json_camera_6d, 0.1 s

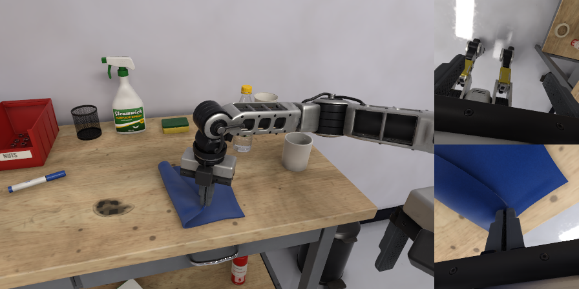R -26 127 672, -8 84 54, 97 19 -16, 2. L 219 171 300, -2 86 51, -25 -50 83, 110. Camera 1407, 2 -86 -51
{"right": {"position": [-0.026, 0.127, 0.672], "rotation": [0.235, -0.511, 0.827, 0.969, 0.191, -0.158], "gripper": 0.002}, "left": {"position": [0.219, 0.171, 0.300], "rotation": [-0.969, 0.106, -0.223, -0.246, -0.502, 0.829], "gripper": 0.110}}

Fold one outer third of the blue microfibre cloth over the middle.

{"right": {"position": [-0.039, 0.136, 0.662], "rotation": [0.344, -0.481, 0.806, 0.937, 0.233, -0.260], "gripper": 0.003}, "left": {"position": [0.219, 0.171, 0.300], "rotation": [-0.969, 0.107, -0.223, -0.247, -0.502, 0.829], "gripper": 0.110}}
